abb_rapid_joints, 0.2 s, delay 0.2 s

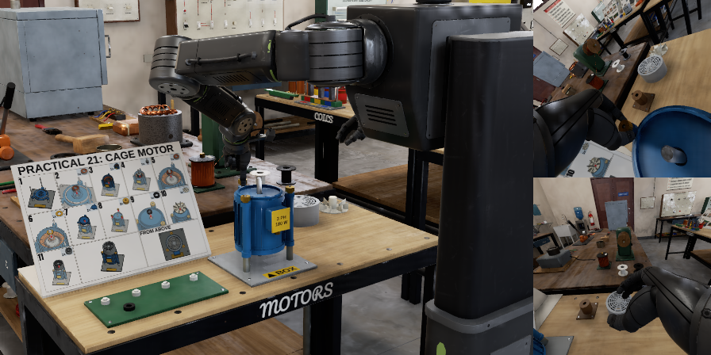R joints 41 70 -64 115 31 -28 102, 526 -223 1022, 23 67 -71, 95 -32 0, 35, tips 13 15 104, 20 63 105, 5 63 105, -8 34 56, -18 33 50. L joints 86 32 -116 92 51 -33 53, 563 68 953, 0 0 -100, -84 55 0, 8, tips 14 -24 104, 13 -52 105, 6 -38 53, -9 -35 47, -18 -35 43. Torso joints 842. Base. Camera -796 942 1412, 79 -55 -27, -57 -82 -1
T_ROB_R: MoveAbsJ [41.0,70.2,-64.3,114.6,31.4,-27.7,102.1], vmax, fine, tool0;
T_ROB_R: g_MoveTo 34.6;
T_ROB_R: Set_thumb [12.5,15.5,104.1];
T_ROB_R: Set_index [19.5,62.8,105.1];
T_ROB_R: Set_middle [5.3,62.6,105.2];
T_ROB_R: Set_ring [-8.1,33.6,55.5];
T_ROB_R: Set_little [-17.9,32.8,50.2];
T_ROB_L: MoveAbsJ [85.5,31.5,-115.6,92.2,51.4,-33.4,53.1], vmax, fine, tool0;
T_ROB_L: g_MoveTo 7.8;
T_ROB_L: Set_thumb [13.6,-24.4,104.1];
T_ROB_L: Set_index [12.9,-51.9,105.1];
T_ROB_L: Set_middle [5.5,-37.7,52.7];
T_ROB_L: Set_ring [-8.8,-35.4,47.0];
T_ROB_L: Set_little [-18.2,-34.7,42.7];
Set_torso [842.0];
Set_base [0.0,0.0,0.0];

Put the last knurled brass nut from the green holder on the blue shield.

T_ROB_R: MoveAbsJ [40.7,70.0,-64.3,114.3,31.0,-27.5,102.3], vmax, fine, tool0;
T_ROB_R: g_MoveTo 34.9;
T_ROB_R: Set_thumb [12.5,15.7,104.1];
T_ROB_R: Set_middle [5.2,61.7,105.5];
T_ROB_R: Set_ring [-8.1,33.7,55.5];
T_ROB_R: Set_little [-17.4,32.7,49.7];
T_ROB_L: MoveAbsJ [90.2,29.3,-123.6,88.0,71.4,-21.5,28.5], vmax, fine, tool0;
T_ROB_L: g_MoveTo 0.0;
T_ROB_L: Set_thumb [14.1,-38.5,99.7];
T_ROB_L: Set_index [15.1,-37.6,100.0];
T_ROB_L: Set_ring [-8.9,-35.6,46.7];
T_ROB_L: Set_little [-17.7,-33.9,43.4];
Set_torso [844.4];
Set_base [0.2,0.0,0.0];
